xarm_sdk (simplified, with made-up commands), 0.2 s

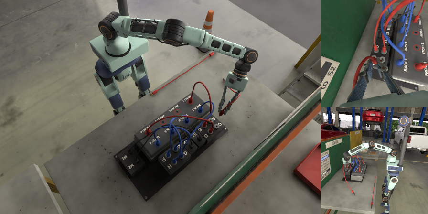R 670 196 223, 26 -59 -77, -90 -44 3, 16. Base. Camera 881 -370 1161, -39 31 -87, 63 78 -1
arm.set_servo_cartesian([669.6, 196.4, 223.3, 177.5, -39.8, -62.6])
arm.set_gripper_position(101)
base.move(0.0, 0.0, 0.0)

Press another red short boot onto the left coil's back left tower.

arm.set_servo_cartesian([685.4, 176.3, 212.3, 180.2, -39.6, -65.8])
arm.set_gripper_position(44)
base.move(-0.2, 0.1, 0.0)
